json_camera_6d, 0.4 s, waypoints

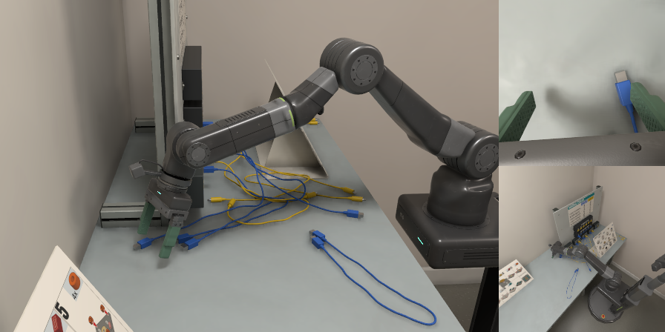R -203 158 1051, -34 93 16, -57 -34 75, 100. Base. Camera 613, 2 -92 -40
{"arm": {"position": [-0.203, 0.158, 1.051], "rotation": [-0.750, -0.160, -0.642, -0.568, -0.341, 0.749], "gripper": 0.100}, "base": [0.000, 0.000, 0.000]}

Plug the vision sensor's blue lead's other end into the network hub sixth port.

{"arm": {"position": [-0.205, 0.144, 1.067], "rotation": [-0.859, -0.246, -0.449, -0.339, -0.383, 0.859], "gripper": 0.100}, "base": [0.000, 0.000, 0.000]}
